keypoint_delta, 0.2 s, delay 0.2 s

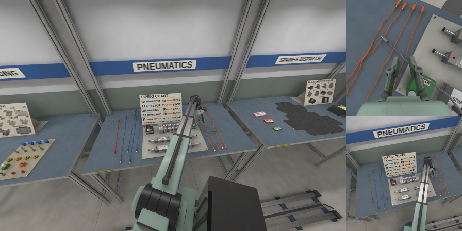R 274 750 789, 35 81 -46, -80 0 -60, 25. Base. Camera 852, 0 65 76, 100 0 0

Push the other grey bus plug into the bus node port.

R501540470562464549595464522 B500500500
